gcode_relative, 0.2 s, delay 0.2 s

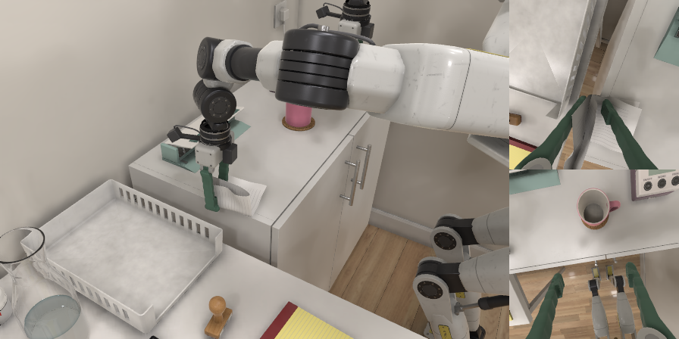R 511 45 983, 0 0 -100, 0 -100 0, 124. L 641 454 817, 0 6 -100, 15 -99 -6, 30. Camera 171 1057 1469, 42 -68 -60, -85 -52 0

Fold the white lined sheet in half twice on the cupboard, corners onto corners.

T2 G91 G1 X0.3 Y-0.3 Z-3.1 A-7.3 B-1.1 C0.0 S27.2
